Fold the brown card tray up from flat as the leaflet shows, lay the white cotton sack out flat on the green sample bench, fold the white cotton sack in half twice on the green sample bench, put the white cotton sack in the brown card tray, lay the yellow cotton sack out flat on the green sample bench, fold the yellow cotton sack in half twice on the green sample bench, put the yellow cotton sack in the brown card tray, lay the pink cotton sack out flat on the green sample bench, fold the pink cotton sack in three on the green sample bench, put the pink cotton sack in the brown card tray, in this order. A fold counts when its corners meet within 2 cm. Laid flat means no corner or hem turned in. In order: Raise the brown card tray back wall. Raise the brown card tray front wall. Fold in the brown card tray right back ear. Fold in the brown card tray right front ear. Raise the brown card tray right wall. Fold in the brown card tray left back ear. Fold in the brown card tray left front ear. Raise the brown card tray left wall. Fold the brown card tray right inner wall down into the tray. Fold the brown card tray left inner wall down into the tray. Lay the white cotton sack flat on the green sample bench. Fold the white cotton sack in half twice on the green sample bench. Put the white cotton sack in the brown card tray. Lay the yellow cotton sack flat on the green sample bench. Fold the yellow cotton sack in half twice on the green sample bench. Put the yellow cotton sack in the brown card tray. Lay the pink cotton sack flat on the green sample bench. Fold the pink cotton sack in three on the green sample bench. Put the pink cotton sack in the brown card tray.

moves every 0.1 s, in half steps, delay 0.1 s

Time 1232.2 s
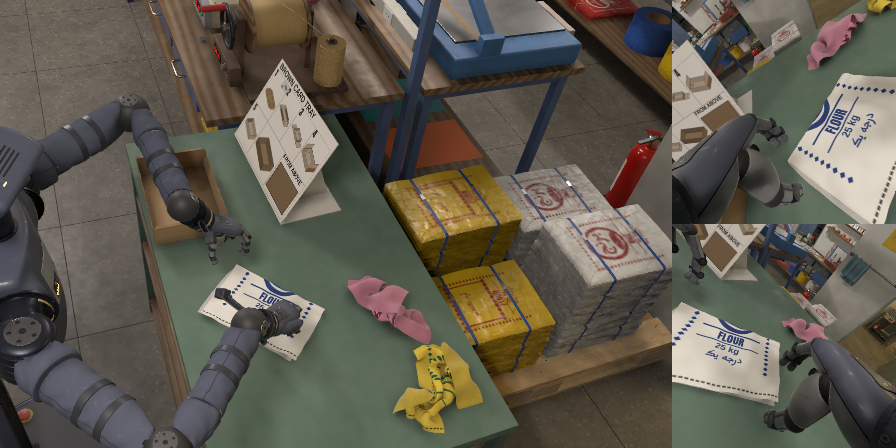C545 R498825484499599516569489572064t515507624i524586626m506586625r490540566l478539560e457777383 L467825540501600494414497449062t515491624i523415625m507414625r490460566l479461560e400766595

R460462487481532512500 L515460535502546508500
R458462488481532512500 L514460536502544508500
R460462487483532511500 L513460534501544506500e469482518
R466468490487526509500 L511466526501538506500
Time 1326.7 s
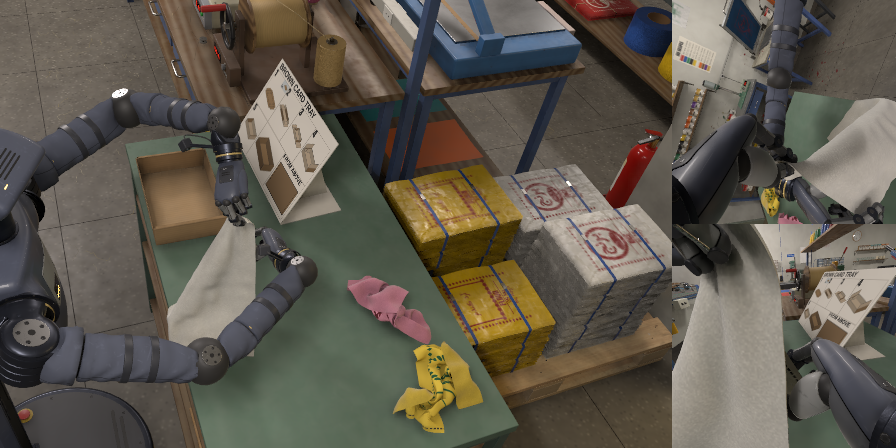C545 R476823541430569522505475597027t515526624i526567626m507569626r490540563l479539556e465799444 L473783527536592487511509599000t513462625i524454624m506451626r490457556l478458551e398764596

Ri499506499m499504499r500500502
Rl500500501
hold
hold
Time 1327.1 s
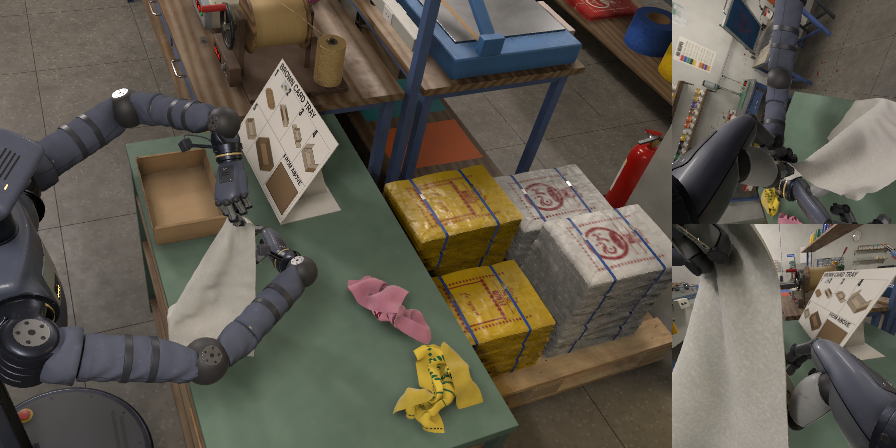C545 R476823541430569522505475597046t515516624i524577625m506577625r490540566l479539559e465799444 L473783527536592487511509599000t513462625i524454624m506451626r490457556l478458551e398764596

hold
hold
hold
hold
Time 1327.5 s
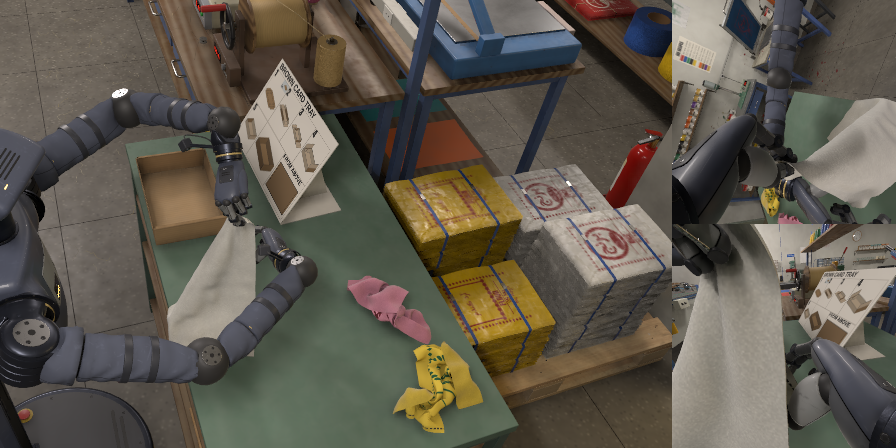C545 R476823541430569522505475597046t515516624i524577625m506577625r490540566l479539559e465799444 L473783527536592487511509599000t513462625i524454624m506451626r490457556l478458551e398764596

R503500501
R513498504
R527494509
R543492505
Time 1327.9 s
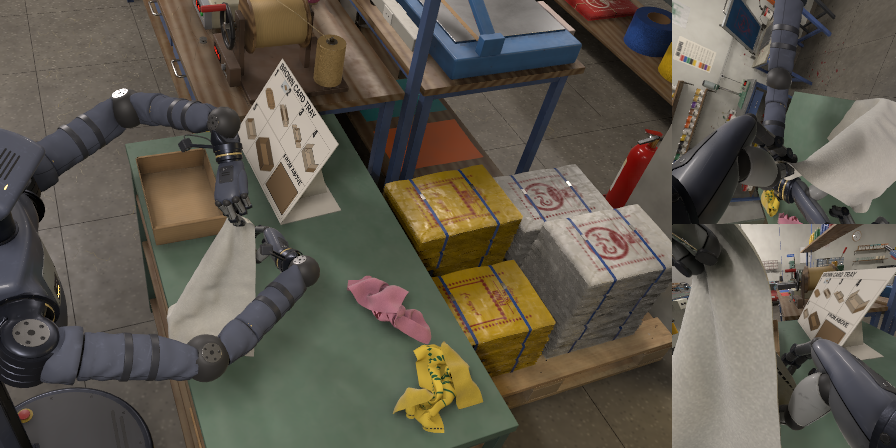C545 R478823542430568522505474597046t515516624i524577625m506577625r490540566l479539559e465799445 L473783527536592487511509599000t513462625i524454624m506451626r490457556l478458551e398764596

R555490494495502498500
R562484468489508497500
R562480441486510494500
R562482423483514493500e521470449
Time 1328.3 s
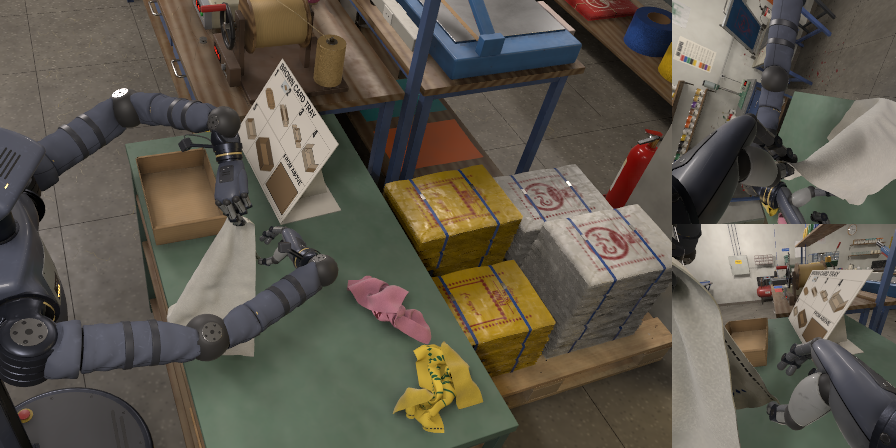C545 R490820538432571521508479598046t515516624i524577625m506577625r490540566l479539559e464792453 L473783528536592487511509599000t513462625i524454624m506451626r490457556l478458551e398763596

R556482420484516495500e519476432
R546490414487520496500e518492408
R539494408489524497500e513498388
R535496406491526496500
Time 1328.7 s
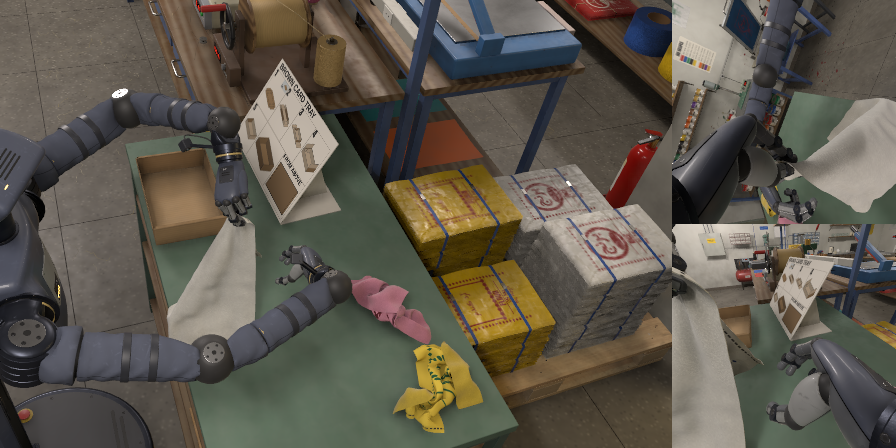C545 R502817520438575521521490597046t515516624i524577625m506577625r490540566l479539559e469788438 L473783527536592487511509599000t513462625i524454624m506451626r490457556l478458551e398764596

R534496404492526497500
R534498404492526497500
R536496408491526496500
R534496408489526497500e487480421
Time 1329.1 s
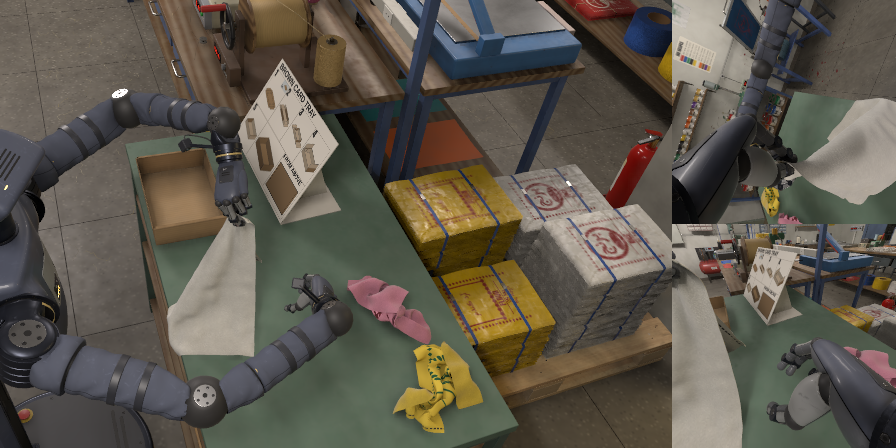C545 R510817499445579528540495592046t515516624i524577625m506577625r490540566l479539559e468788415 L473782527536592487511509599000t513462625i524454624m506451626r490457556l478458551e398764596

R532496412489524497500
R526496428494520496500
R518498452496514497500
R509500478
